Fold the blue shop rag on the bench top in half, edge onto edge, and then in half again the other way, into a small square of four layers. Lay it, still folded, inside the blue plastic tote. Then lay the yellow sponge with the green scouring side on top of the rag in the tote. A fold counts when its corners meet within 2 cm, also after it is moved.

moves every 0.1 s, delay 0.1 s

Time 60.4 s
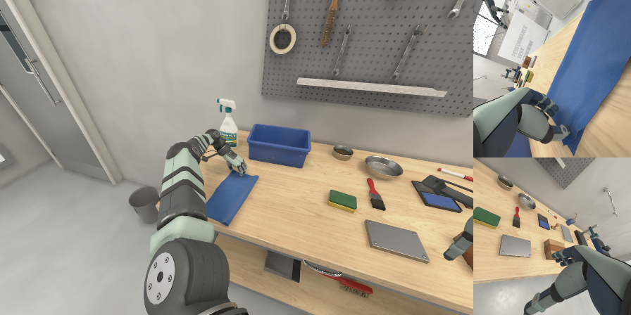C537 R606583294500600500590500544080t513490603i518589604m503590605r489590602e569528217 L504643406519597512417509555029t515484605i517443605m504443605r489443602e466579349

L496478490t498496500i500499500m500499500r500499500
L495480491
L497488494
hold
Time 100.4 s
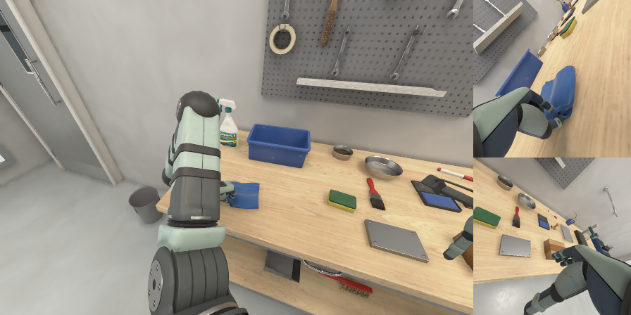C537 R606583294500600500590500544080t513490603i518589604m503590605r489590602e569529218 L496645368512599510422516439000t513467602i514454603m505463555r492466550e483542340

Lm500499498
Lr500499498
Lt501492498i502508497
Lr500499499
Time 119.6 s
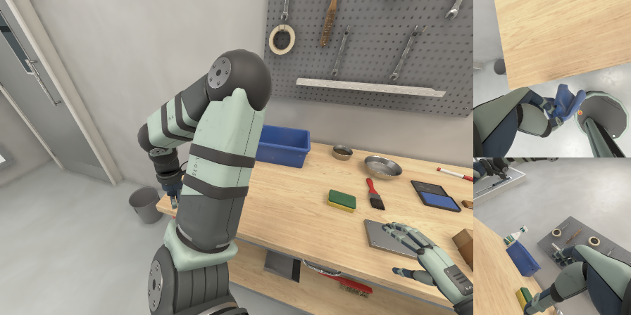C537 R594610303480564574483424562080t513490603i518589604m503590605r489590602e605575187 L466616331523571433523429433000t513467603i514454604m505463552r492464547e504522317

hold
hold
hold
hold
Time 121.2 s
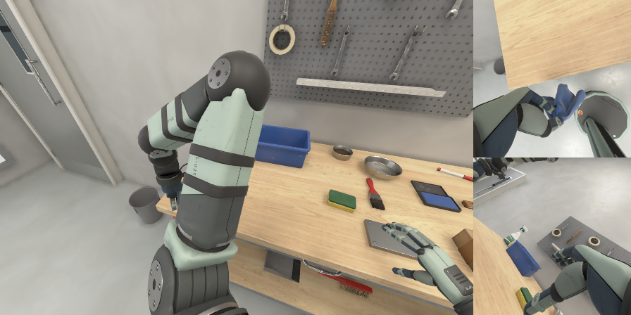C537 R594610303480564574483424562080t513490603i518589604m503590605r489590602e605575187 L465617330523571433523429433000t513467603i514454604m505463552r492464547e504522317

hold
hold
hold
hold
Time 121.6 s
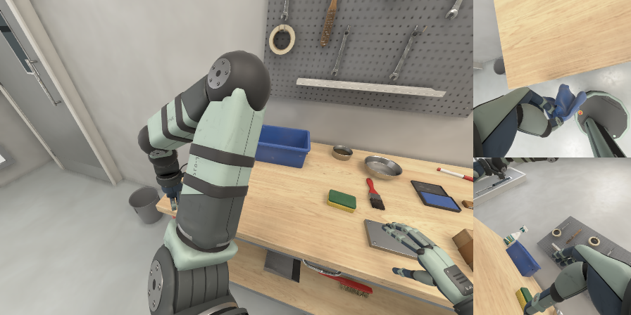C537 R594610303480564574483424562080t513490603i518589604m503590605r489590602e605575187 L465617330523571433523429433000t513467603i514454604m505463552r492464547e504522317

hold
hold
hold
hold
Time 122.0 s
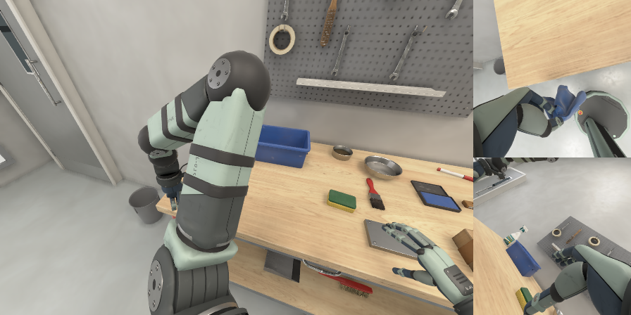C537 R594610303480564574483424562080t513490603i518589604m503590605r489590602e605575187 L465617330523571433523429433000t513467603i514454604m505463552r492464547e504522317

hold
hold
hold
hold
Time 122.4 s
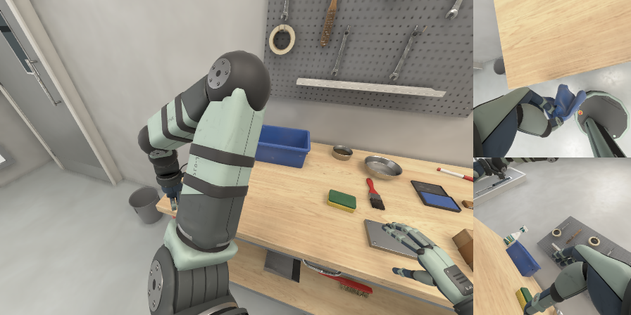C537 R594610303480564574483424562080t513490603i518589604m503590605r489590602e605575187 L465617330523571433523429433000t513467603i514454604m505463552r492464547e504522317

hold
hold
hold
hold
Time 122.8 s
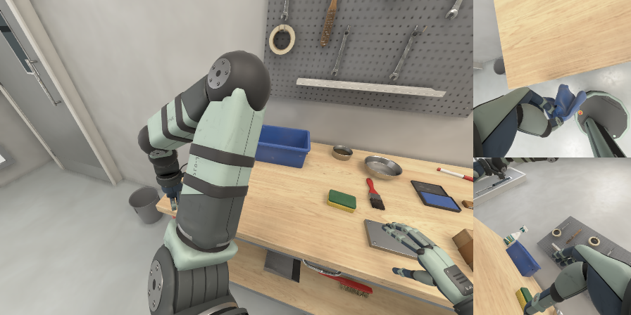C537 R594610303480564574483424562080t513490603i518589604m503590605r489590602e605575187 L465617330523571433523429433000t513467603i514454604m505463552r492464547e504522317

hold
hold
hold
L500514500500507500500
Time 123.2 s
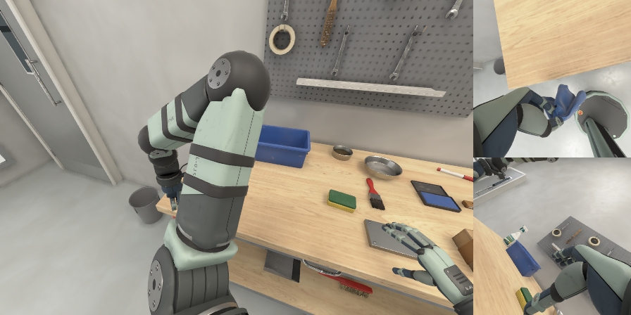C537 R594610303480564574483424562080t513490603i518589604m503590605r489590602e605575187 L465617330523571433523429433000t513467603i514454604m505463552r492464547e504522317

L501529501500514500500
L502534503500516500500
L503533505501516500500t501490496
L503530507501513500500
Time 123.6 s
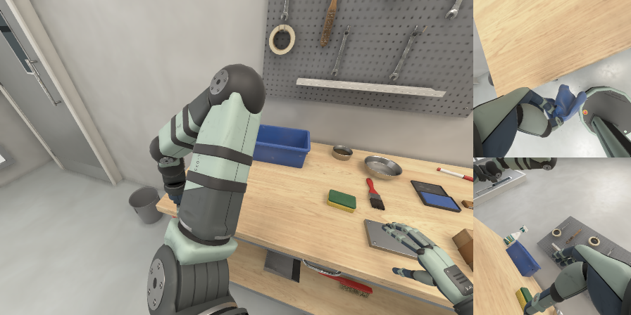C537 R594610303480564574483424562080t513490603i518589604m503590605r489590602e605575187 L466629331510570430509429430000t513467603i514454604m505463552r492464547e503528324

L504527509500511500500
L505522514500510500500
L506517517501508500500
L507511519501505500500
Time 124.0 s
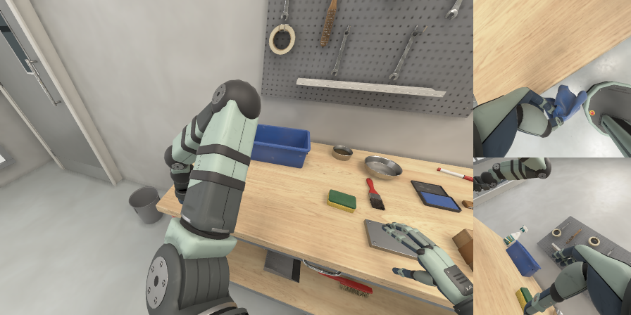C537 R594610303480564574483424562080t513490603i518589604m503590605r489590602e605575187 L467641337498570429498429430000t513467603i514454604m505463552r492464547e503535332

L507506518
L506502518501501500500
L506500519501502500500
L507500519
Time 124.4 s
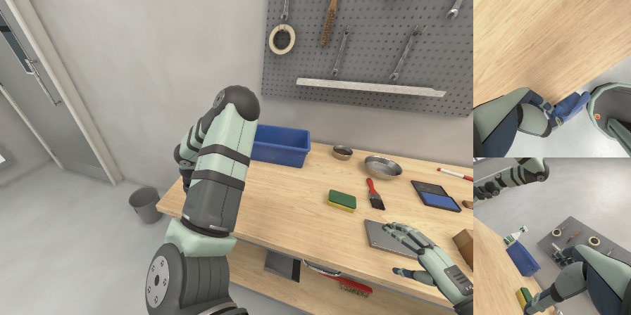C537 R594610303480564574483424562080t513490603i518589604m503590605r489590602e605575187 L470644345495571430495430429000t513467603i514454604m505463552r492464547e503538335

L507500519500501500500
L507500519500502500500
L507499519500502500500
L507499519500502500500
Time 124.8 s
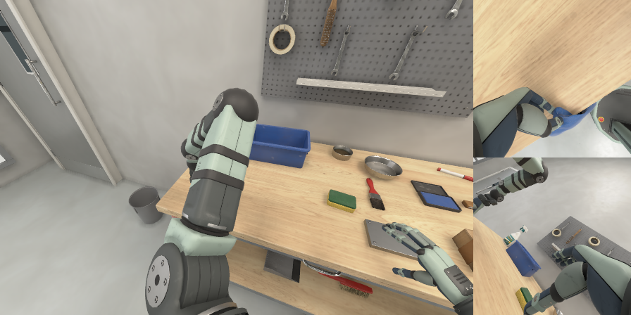C537 R594610303480564574483424562080t513490603i518589604m503590605r489590602e605575187 L473644353493571430493429430000t513467603i514454604m505463552r492464547e502540336

L506499519501502500500
L506499519501502500500
L507499519500502500500
L507499520500502500500
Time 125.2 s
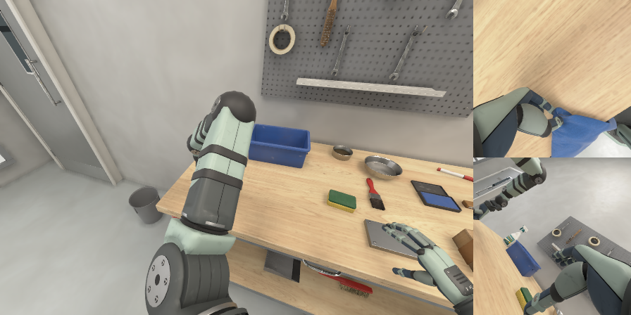C537 R594610303480564574483424562080t513490603i518589604m503590605r489590602e605575187 L476644362491571430491430430000t513467603i514454604m505463552r492464547e501542338

L506499518500502500500
L503499510
L501499502501501499500
hold
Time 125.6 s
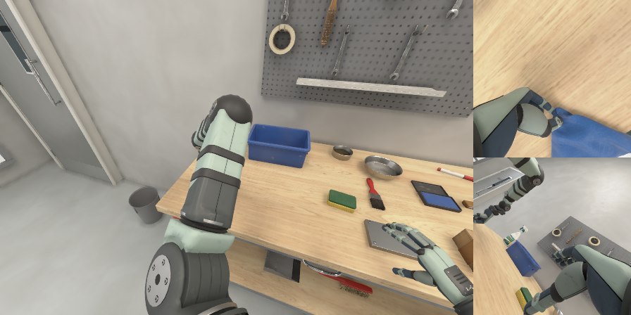C537 R594610303480564574483424562080t513490603i518589604m503590605r489590602e605575187 L478644370489571430490429430000t513467603i514454604m505463552r492464547e500544339

L499498498500500500500
hold
hold
hold
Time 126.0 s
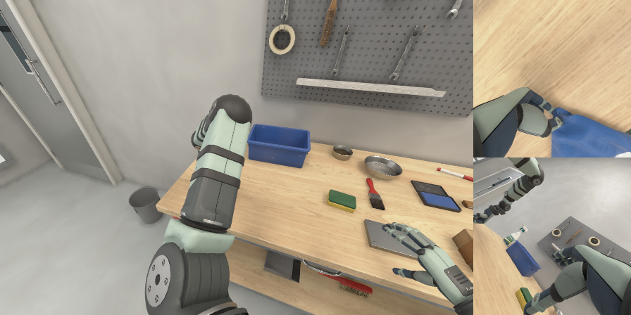C537 R594610303480564574483423562080t513490603i518589604m503590605r489590602e605575187 L478644370489571430489429430000t513467603i514454604m505463552r492464547e499544340

hold
hold
hold
hold
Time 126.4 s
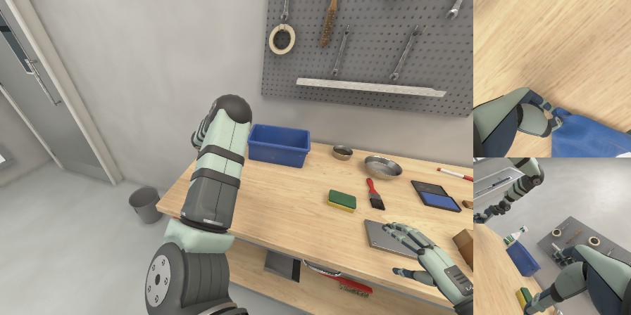C537 R594610303480564574483424562080t513490603i518589604m503590605r489590602e605575187 L478644370489571430489429430000t513467603i514454604m505463552r492464547e499544340

hold
hold
hold
hold
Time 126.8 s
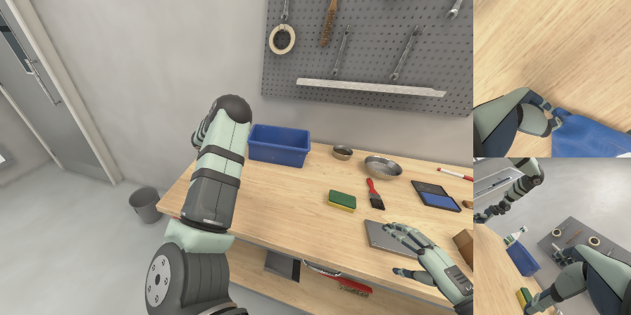C537 R594610303480564574483424562080t513490603i518589604m503590605r489590602e605575187 L478644370489571430489429430000t513467603i514454604m505463552r492464547e499544340

L498499509501496500500
L496499520501491500500
L496499524501489499500
L496499523501490499500
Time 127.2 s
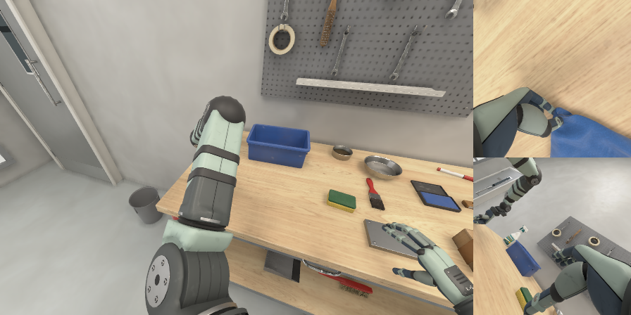C537 R594610303480564574483423562080t513490603i518589604m503590605r489590602e605575187 L477644376495571430495430429000t513467603i514454604m505463552r492464547e496545341

L496498523502492500500
L497498524502495500500
L498498524502496500500
L497498524502497500500
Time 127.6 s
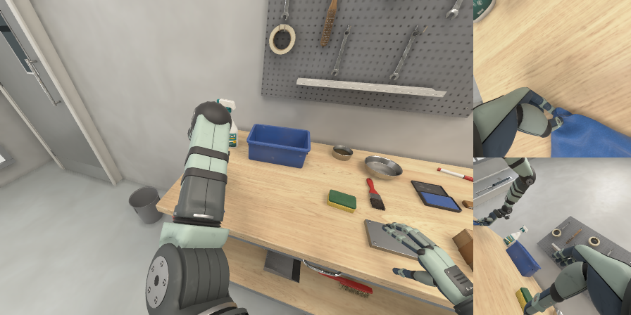C537 R594610303480564574483423562080t513490603i518589604m503590605r489590602e605575187 L476644387503573431502431427000t513467603i514454604m505463552r492464547e488549344

L497498525503497500500
L497499525503497500500
L497498524502497500500
L498498524502497500500
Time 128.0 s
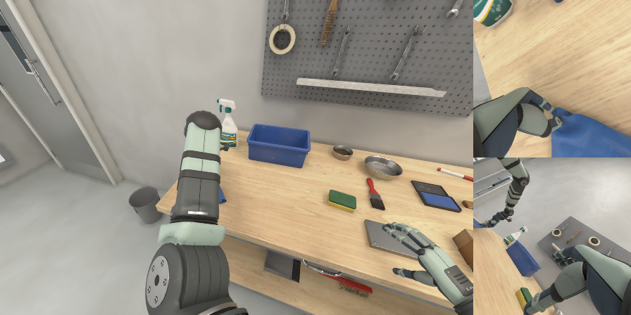C537 R594610303480564574483424562080t513490603i518589604m503590605r489590602e605575187 L475643398506575434506434425000t513467603i514454604m505463552r492464547e483556347

L498498525502497500500
L497498522502498500500
L497498513
L499499503501499500500
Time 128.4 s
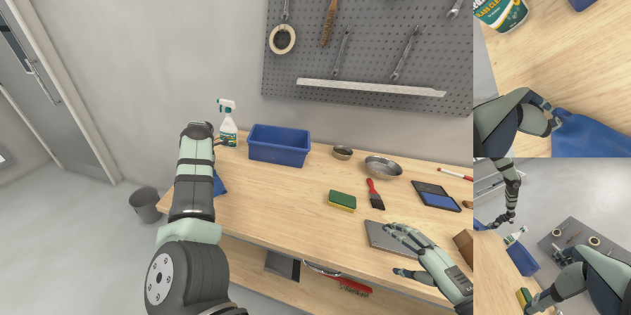C537 R594610303480564574483424562080t513490603i518589604m503590605r489590602e606575186 L474643409508576436509436424000t513467603i514454604m505463552r492464547e477566350

hold
L500498497
hold
L500500498t501494498i501506498m500500502r500501502
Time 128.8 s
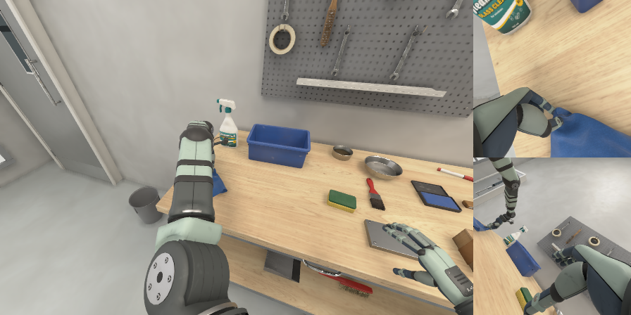C537 R594610303480564574483423562080t513490603i518589604m503590605r489590602e605575187 L474643410508577436510436424000t513467603i514454604m505463552r492464547e476568350

L500502498t500501500i500499500m500501504r500501504
Lt500509501i499491501m500501508r500503506
Lt500514501i499486501m500501505r500502506
Lt500514501i499486501m500500503r500501505
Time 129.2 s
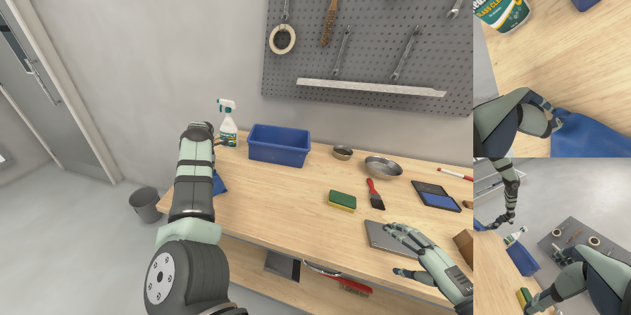C537 R594610303480564574483424562080t513490603i518589604m503590605r489590602e606575187 L474644410508577436510436424000t513469603i514452604m505464556r492465550e476568350

Lt500508501i499493501m500500502
hold
L499498499m500500502
L499491506t500502500i500496500m500500502
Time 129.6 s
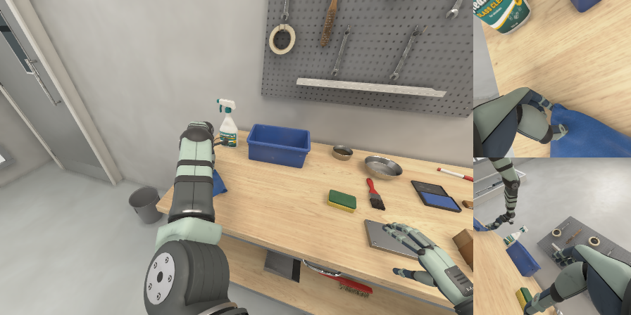C537 R594610303480564574483423562080t513490603i518589604m503590605r489590602e605575187 L474644410508577436510436424017t513482605i513441606m505464560r492466555e476568350

L498483513500501500500t500499500i500499500
L498480511502503500500t500503500i500497500
L499481506503506500500t500506500i500495500
L503483499506511499500t500509500i500491500
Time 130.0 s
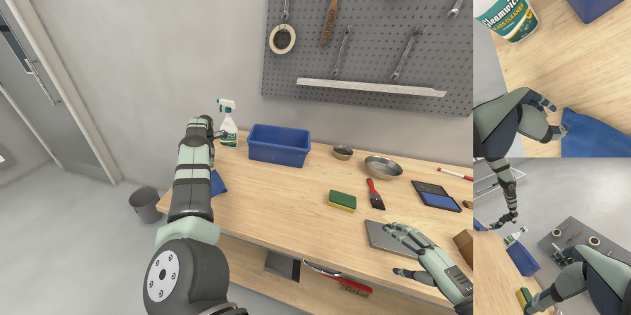C537 R594610303480565574483424562080t513490603i518589604m503590605r489590602e606575186 L474637415506578437507437423019t513483605i513438606m505464562r492466555e475574351

L504487493508514499500t500508500
L505487489509516499500
L504489488510517499500e517471494
L504490488510516499500
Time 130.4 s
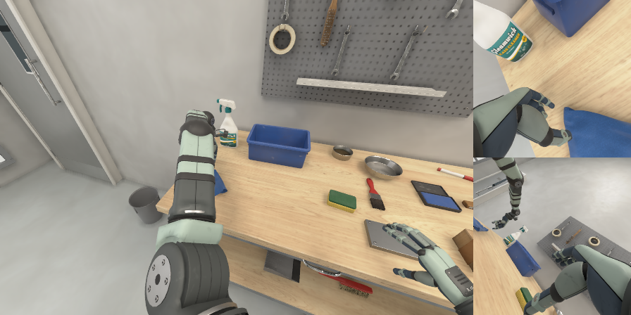C537 R594610303480564574483423562080t513490603i518589604m503590605r489590602e606575187 L475632413494585447488447416032t512491605i513430606m505464562r492466555e478562349

L503491488509516499500t500502500i500499500
L502493489507517498500t500505500i500495500
L501495489504517497500t500508500i500492500
L501496490502518496500t500510500i500490500
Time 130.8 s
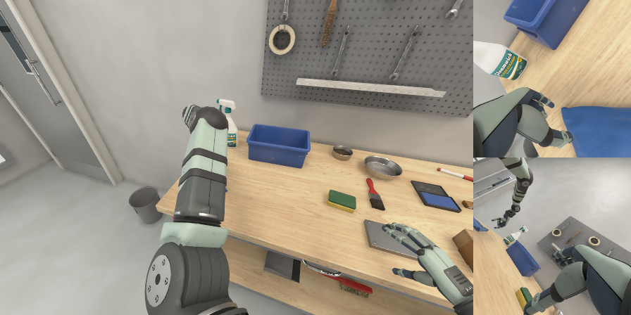C537 R594610303480564574483423562080t513490603i518589604m503590605r489590602e605575187 L476630409485591461466458416036t512494605i512427606m505464562r492466555e486553346

L501496490502518496500t500511499i500489499
L500498489501518496500t500511498i500489498
L501498489501518496500t500509498
L501499489501518496500
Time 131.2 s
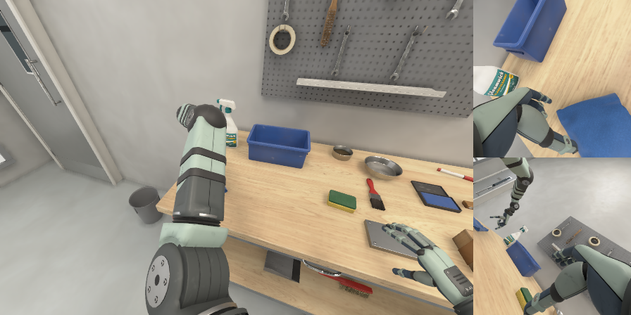C537 R594610303480564574483424562080t513490603i518589604m503590605r489590602e605575187 L477629405481593468441463428055t512507604i512414604m505464562r492466555e485551345

L501499489501518496500
L500499489501519495500
L499499489501519495500
L499499488501518496500e489500499
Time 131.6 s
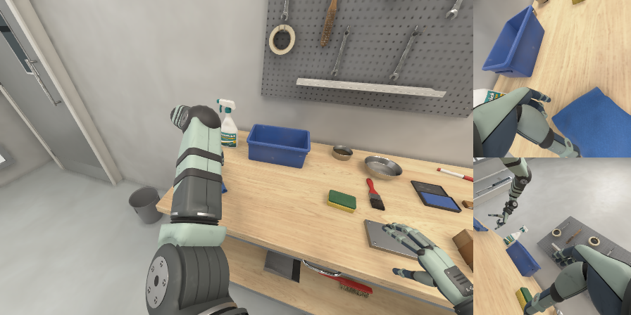C537 R594610303480564574483424562080t513490603i518589604m503590605r489590602e605575187 L477629402479595475421469447061t512511603i512411604m505464562r492466555e482552346

L500499488501518496500e488497497
L501499488501518496500e488499498
L500499489502518496500e488500499
L500499489501518496500e488501499
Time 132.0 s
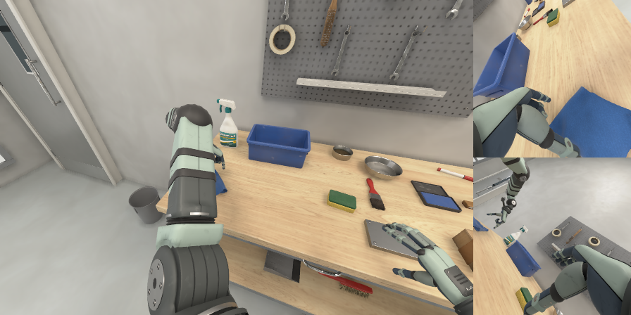C537 R594610303480564574483423562080t513490603i518589604m503590605r489590602e606575187 L477628397479596483408475471061t512511603i512411604m505464562r492466555e477551345

L500499488501518496500e488502500
L500499489501518496500e489503499
L500499489501518496500e490504500
L500499489501518496500e490504500
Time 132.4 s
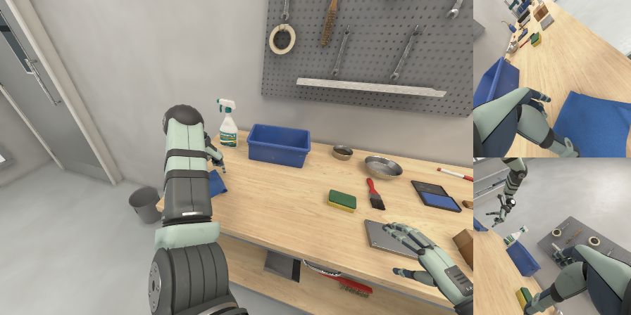C537 R594610303480564574483424562080t513490603i518589604m503590605r489590602e606575187 L478628393482598490402481498061t512511603i512411604m505464562r492466555e473551344

L500499489501518496500e490504499
L500499489501518496500e490503499
L499499488501518496500e491503499
L499499488501518496500e492503499
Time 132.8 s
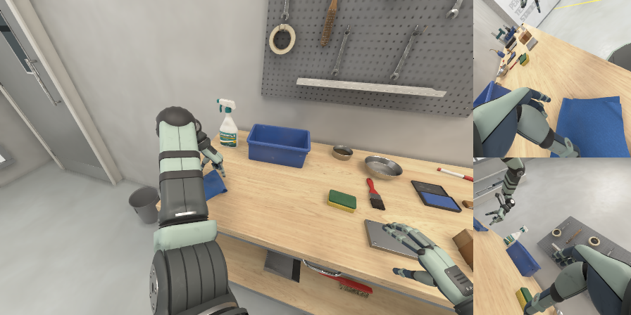C537 R594610303480564574483424562080t513490603i518589604m503590605r489590602e606575187 L478629390486599497404487525061t512511603i512411604m505464562r492466555e468552343

L500499489501518496500e493504500
L500499489501518496500e494505501
L499500489501518496500e494504500
L498501489501518496500e494504500
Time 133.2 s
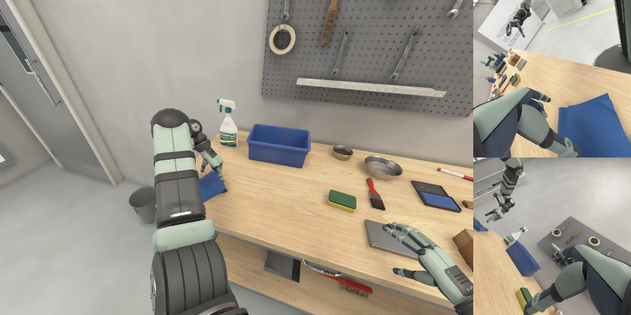C537 R594610303480564574483424562080t513490603i518589604m503590605r489590602e606575187 L478629385492600502414492550061t512511603i512411604m505464562r492466555e465553343

L498502489500518496500e495505500
L498504490499518497500e495508502
L498505490498519498500e498507502
L497505490498519499500
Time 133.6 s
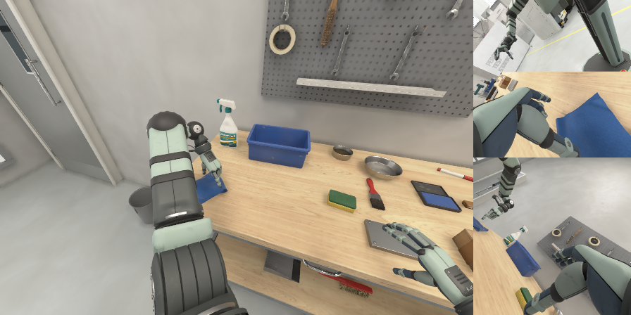C537 R594610303480564574483423562080t513490603i518589604m503590605r489590602e606575187 L478630382498600502431497572061t512511603i512411604m505464562r492466555e463555343

L497505490498517499500
L498503493499510499500
hold
hold
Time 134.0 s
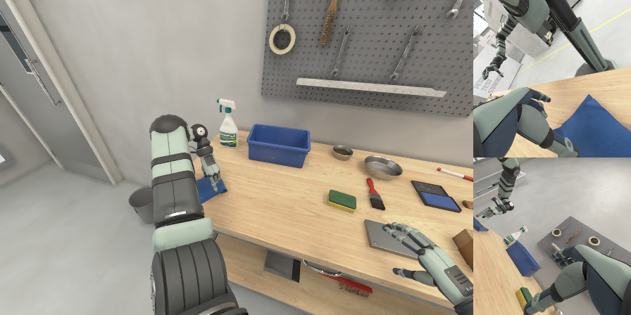C537 R594610303480564574483424562080t513490603i518589604m503590605r489590602e605575187 L477632379500600500447500585061t512511603i512411604m505464562r492466555e463557344

L499499498500500500500
hold
hold
hold
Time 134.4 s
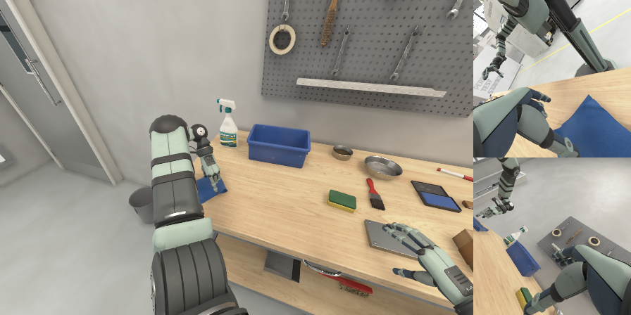C537 R594610303480564574483424562080t513490603i518589604m503590605r489590602e606575187 L477632379500600500447500585061t512511603i512411604m505464562r492466555e463557344

hold
hold
hold
hold
